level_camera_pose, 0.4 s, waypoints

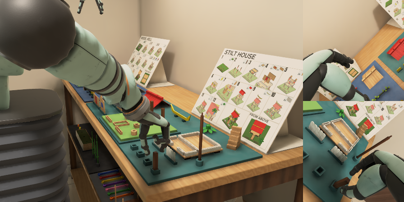R 10 313 644, 0 100 0, 91 0 41, 15, tips 13 20 105, 13 59 105, 5 37 62. L -270 -22 1324, 0 100 0, -91 -1 -41, 81, tips 13 10 103, 18 -89 104, 3 -90 105. Base. Camera 388, 0 28 96, 100 0 0
R503578411500600500591500541015t500500500i500500500m500500500 L433494581500600500409499459081t500500500i500500500m500500500 B500500500

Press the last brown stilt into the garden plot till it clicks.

R503582411500600500591500541015
